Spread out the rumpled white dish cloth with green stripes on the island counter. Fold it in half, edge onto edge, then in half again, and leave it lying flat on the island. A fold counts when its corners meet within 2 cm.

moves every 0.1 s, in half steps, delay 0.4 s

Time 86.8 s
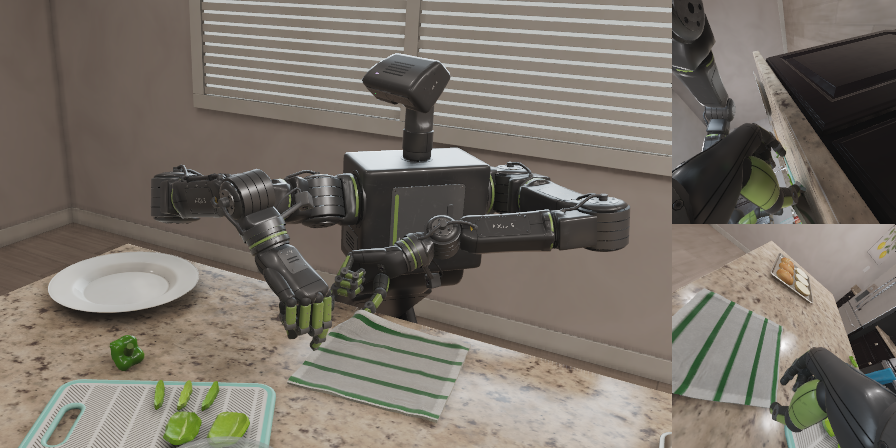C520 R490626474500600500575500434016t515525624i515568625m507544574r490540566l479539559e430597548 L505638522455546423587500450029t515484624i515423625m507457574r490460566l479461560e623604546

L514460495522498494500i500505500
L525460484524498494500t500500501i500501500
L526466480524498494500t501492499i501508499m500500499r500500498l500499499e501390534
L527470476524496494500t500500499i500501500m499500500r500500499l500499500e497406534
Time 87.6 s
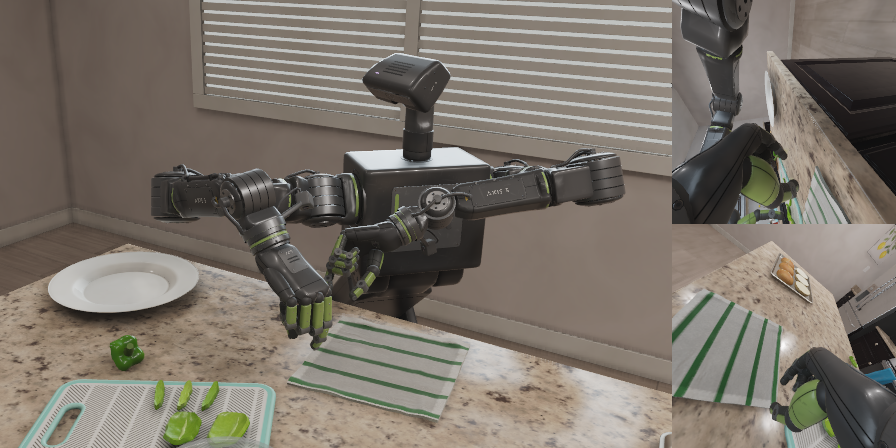C520 R490625474500600500575500434016t515525624i515568625m507544574r490540566l479539559e430597548 L504628523460563433588505452016t516475624i515431625m507457574r490460565l479461559e618584549

Li500499500
L499498504500500500500
hold
L501498502
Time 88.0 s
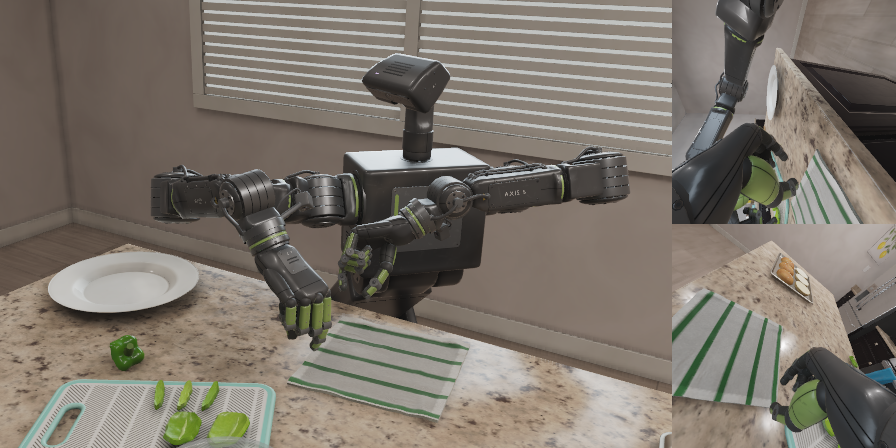C520 R490626474500600500575500434016t515525624i515568625m507544574r490540566l479539559e430597548 L510625517464574443589509456017t515476624i515431626m506456574r490460566l478461560e621584550

R502504501500498500500 L499504502500498500500
R499522496500494500500 L490522499500494500500
R496536493500490500500 L482538497500490500500
R495538495500492500500 L482540497500490500500
